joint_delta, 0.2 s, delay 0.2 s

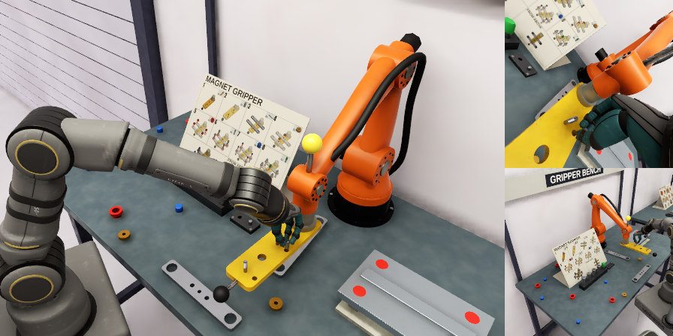R joints 9 13 -18 102 38 39 -68, 511 -144 171, 2 -11 -99, 96 27 -1, 5, tips 13 29 104, 18 46 105, 3 47 106. Torso joints 552. Base. Camera 146 -597 782, 42 68 -60, 86 -52 1

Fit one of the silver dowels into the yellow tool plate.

R511521504493518510488496t500504499i500497499m500498499 B500500500
